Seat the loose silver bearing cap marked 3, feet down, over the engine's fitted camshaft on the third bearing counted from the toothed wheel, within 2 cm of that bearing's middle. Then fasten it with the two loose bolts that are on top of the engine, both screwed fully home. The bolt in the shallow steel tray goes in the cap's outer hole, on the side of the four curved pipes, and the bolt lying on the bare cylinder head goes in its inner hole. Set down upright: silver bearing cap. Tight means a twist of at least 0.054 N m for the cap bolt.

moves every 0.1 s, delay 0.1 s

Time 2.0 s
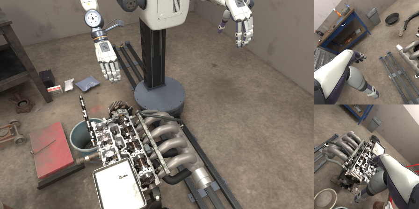C547 R453638429500600500543500410096t515488623i521606624m504606625r487607622l472604602e423527499 L571594424500600500458500591096t515512623i521394624m504394625r487393622l472396602e603595498

hold
B504500500
B514500500
B529499501
B543499501
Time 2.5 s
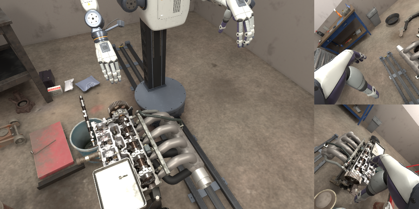C547 R455637425500600499543499410096t515488623i521606624m504606625r487607622l472604602e425527494 L573593420500600499457501591096t515512623i521394624m504394625r487393622l472396602e605595493

B553499501
B559499501
B562499502
B561498502
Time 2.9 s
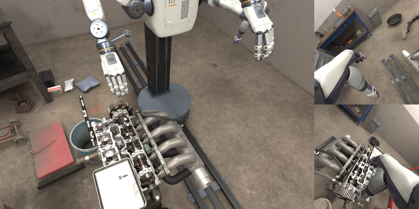C547 R466638401500600500543500410096t515488623i521606624m504606625r487607622l472604602e436527471 L584594397500600500457500590096t515512623i521394624m504394625r487393622l472396602e616595471

B556498502
B547499501
B536499501
B523499500
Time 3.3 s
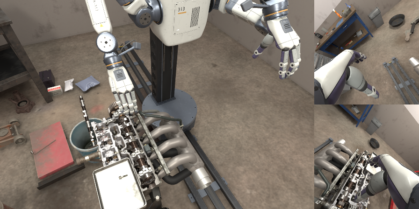C547 R476638381500600500543500410096t515488623i521606624m504606625r487607622l472604602e445527452 L594595377500600500457499590096t515512623i521394624m504394625r487393622l472396602e624595452

hold
hold
hold
hold
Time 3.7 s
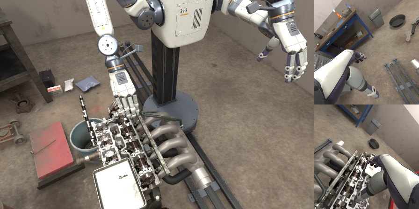C547 R476638380500600500543500410096t515488623i521606624m504606625r487607622l472604602e445527450 L594594377500600500457500590096t515512623i521394624m504394625r487393622l472396602e625595451

hold
hold
hold
hold
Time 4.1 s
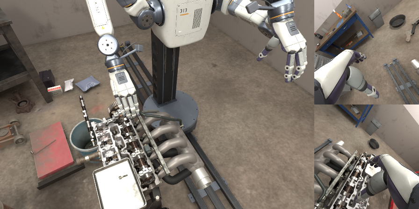C547 R476638380500600500543500410096t515488623i521606624m504606625r487607622l472604602e445527450 L594594376500600500457500590096t515512623i521394624m504394625r487393622l472396602e625595450

hold
R500501500 L500499500
Re493501498 L500497499e500496500
Re488502497 L500493500e500493500
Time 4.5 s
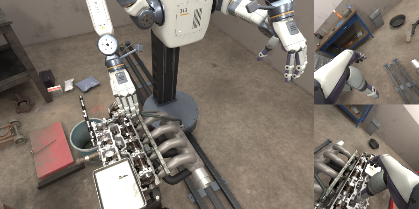C547 R476638380500600500543500410096t515488623i521606624m504606625r487607622l472604602e444527450 L594594376500600500457500590096t515512623i521394624m504394625r487393622l472396602e625595450

Re483502496 L500490500e500491500
Re481504495 L500489500e500489500
Re478505494 L500487500e500486500
Re477506493 L500485500e500484500
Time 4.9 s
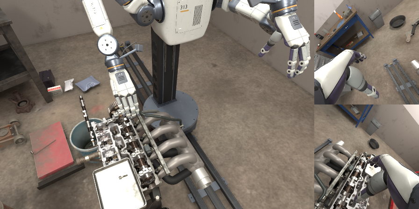C547 R476638380500600500543500410096t515488623i521606624m504606625r487607622l472604602e437528448 L594588376500600500457500590096t515512623i521394624m504394625r487393622l472396602e625590450

R500501500e476507493 L500483500e500483500
Re476508493 L500481500e500481500
Re477508492 L500479500e500479500
Re479508492 L500478500e500478500
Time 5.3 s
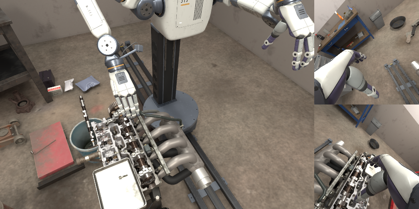C547 R476638380500600500543500410096t515488623i521606624m504606625r487607622l472604602e427531445 L594581376500600500457500590096t515512623i521394624m504394625r487393622l472396602e625582450

Re481508493 L500478500e500478500
Re483507494 L500478500e500478500
Re485506494 L500477500e499478500
Re487506494 L500477500e499478500
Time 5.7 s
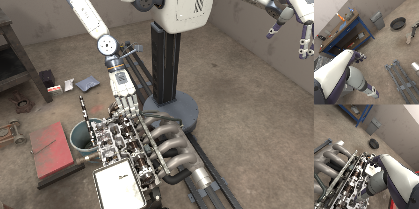C547 R476638380500600500543500410096t515488623i521606624m504606625r487607622l472604602e420534442 L594571376500600500457500590096t515512623i521394624m504394625r487393622l472396602e625573450

Re488506494 L500478500e500478500
Re489505495 L500479500e500478500
Re491504495 L500479500e500479500
R500500500e492504496 L500481500e501480500
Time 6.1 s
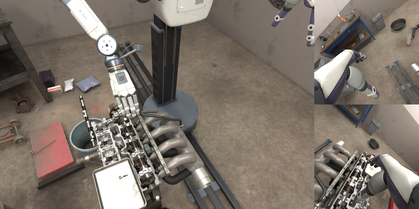C547 R476638380500600500543500410096t515488623i521606624m504606625r487607622l472604602e416536440 L594562376500600500457500590096t515512623i521394624m504394625r487393622l472396602e625564450

Re493503496 L500483500e501482500
Re495502497 L500485500e501484500
Re496502498 L500486500e500486500
Re497501499 L500489500e500489500
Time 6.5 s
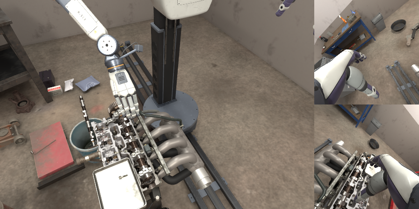C547 R476638380500600500543500410096t515488623i521606624m504606625r487607622l472604602e413537439 L594556376500600500457500590096t515512623i521394624m504394625r487393622l472396602e625557450

R500498500e498500499 L500490500e500491500
L500494500e500494500
L500496500
hold
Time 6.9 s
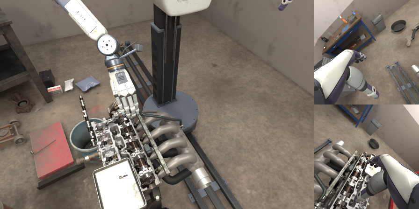C547 R476638380500600500543500410096t515488623i521606624m504606625r487607622l472604602e413537439 L594553376500600500457500590096t515512623i521394624m504394625r487393622l472396602e625554450

hold
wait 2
Ri498500500m500488501r500494501l500499500
Ri496500500m500457488r500467498l502482507
Ri495500500m502442464r502438474l505451500
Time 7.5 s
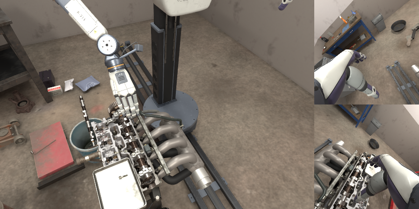C547 R476638380500600500543500410096t515488623i520606624m504599626r487603622l472603603e413537439 L594553376500600500457500590096t515512623i521394624m504394625r487393622l472396602e625554450

Rm502456455r502445453l507438474
Ri498500500m502480466r503470452l505457455
Rm501495485l503484459
Rm500498493l500499480
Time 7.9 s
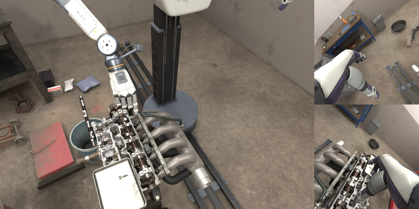C547 R476638380500600500543500410071t515488623i516605624m506544579r490540572l478538567e413537439 L594553376500600500457500590096t515512623i521394624m504394625r487393622l472396602e625554450

Rm500500495
Rr500500498l501500498
R502501499l501501499
R506502498499500500500r500500498
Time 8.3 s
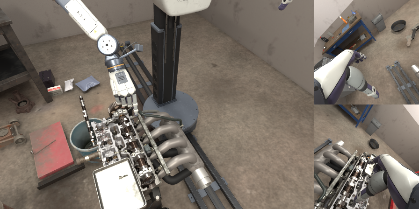C547 R476638380500600500543500410072t515488623i515605624m506544574r490540569l479538560e413537438 L594553376500600500457500590096t515512623i521394624m504394625r487393622l472396602e625554450

R510503496498501499500r500500498
R513503494497501498500
R517503492496502498500
R519503491496503498500r500501499
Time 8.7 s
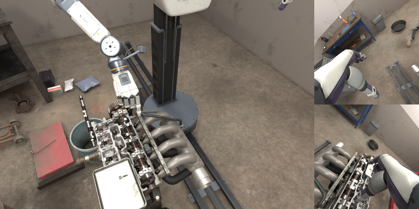C547 R480639378502600497542496410072t515488623i515606624m506544574r490540567l479539560e411546438 L594553376500600500457500590096t515512623i521394624m504394625r487393622l472396602e625554450

R520502489495505497500
R520500487494507497500
R519499486493509496500e501546503
R515498485494512496500e503551506
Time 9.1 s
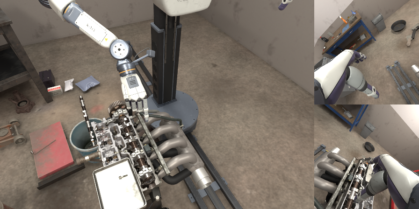C547 R490639372506599487533486407072t515488623i515606624m506544574r490540566l479539560e412563438 L594553376500600500457500590096t515512623i521394624m504394625r487393622l472396602e625554450

R507498485494515496500e504555512
R502495485494517495500e507554515
R494497488495520495500e510556520
R486499490497523495500e514556523
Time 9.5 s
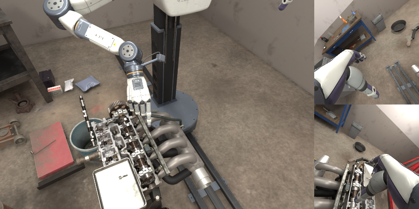C547 R491638366508598480512479403072t515488623i515606624m506544574r490540566l479539560e414585444 L594553376500600500457500590096t515512623i521394624m504394625r487393622l472396602e625554450

R477503494499526496500e517554526
R469506499501527497500e519550530
R463509505502528497500e521547533
R459513512504529497500e522542534
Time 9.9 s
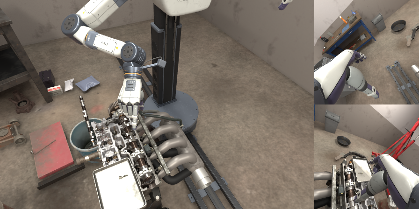C547 R480639364505597476475478406072t515488623i515606624m506544574r490540566l479539560e422606456 L594553376500600500457500590096t515512623i521394624m504394625r487393622l472396602e625554450

R457516518506529498500e523537533
R458519524507528498500e524532532
R460521529508527499500e524528532
R463520532508525499500e523523529
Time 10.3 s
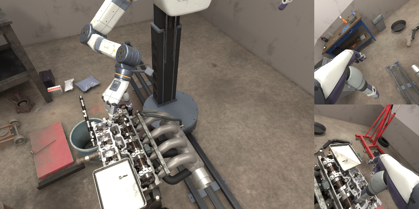C547 R463646373502599483438488423072t515488623i515606624m506544574r490540566l479539560e432620470 L594553376500600500457500590096t515512623i521394624m504394625r487393622l472396602e625554450

R468519532509522499500e521518526
R473517531508519500500e519515522
R480514527507515500500e515511518
R485511523506512500500e511508513
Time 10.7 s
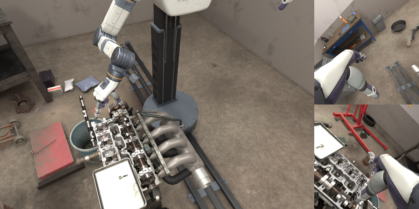C547 R450654387500600495417497444072t515488623i515606624m506544574r490540566l479539560e440626480 L594553376500600500457500590096t515512623i521394624m504394625r487393622l472396602e625554450

R490507516504508500500e508504508
R495504508502504500500
hold
hold
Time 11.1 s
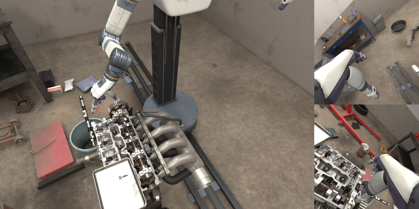C547 R446657393500600499412500453072t515488623i515606624m506544574r490540566l479539560e442627483 L594553376500600500457500590096t515512623i521394624m504394625r487393622l472396602e625554450

R501500500
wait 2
R500504500t500502501i500498501
R499509500t500512501i500489501
R499518501i500488501
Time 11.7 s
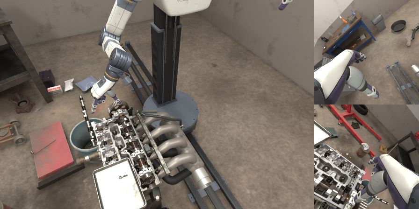C547 R446658393500600500412500452067t515490624i515601625m506544574r490540566l479539560e442627483 L594553376500600500457500590096t515512623i521394624m504394625r487393622l472396602e625554450

R499525501t500513501i500488499
R499530501i500488489
R500528501t500503498i500486483
R500522501t500506493i501489485
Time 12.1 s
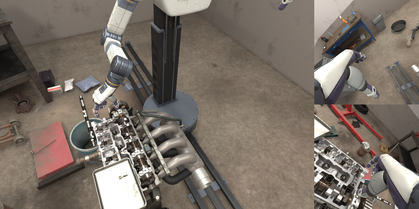C547 R446668394500600500412500452046t515503625i516584619m506544574r490540566l479539560e445629486 L594553376500600500457500590096t515512623i521394624m504394625r487393622l472396602e625554450

R499513500t500510485i501490492
R500506500t500510483i501490498
Rt501510488i501495500
Rt501510495i500495500
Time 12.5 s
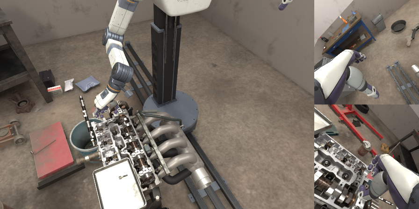C547 R446673394500600500412500452027t516515609i517570608m506544574r490540566l479539560e446629487 L594553376500600500457500590096t515512623i521394624m504394625r487393622l472396602e625554450

R500500500t501508499i500499500
R500501500t500503499i501494498m500500499r500500499l500500499
R500504500t500501500i500499500m501500500e498499498
R500508500t500502500m500500501
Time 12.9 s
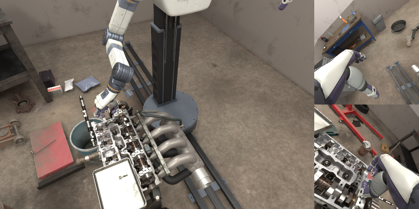C547 R446673394500600499412500453017t517523606i517566607m506544574r490540566l479539559e445629487 L594553376500600500457500590096t515512623i521394624m504394625r487393622l472396602e625554450

R500515500t500501499i500499500m500500501
R500521499500501500500t501507498i501493498m500500498r500500498l500500499
R500520499t500501500i500499500m500500499r500500501l500500501
R500515500t501501501i500503501m500500501r500500501
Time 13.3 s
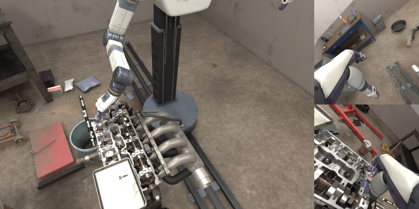C547 R446680394500600500412500453011t517527605i518563606m506543573r490540565l478539559e447630487 L594553376500600500457500590096t515512623i521394624m504394625r487393622l472396602e625554450

R500509500t500499501m500500501
R500505500m500500501
R500502500
hold
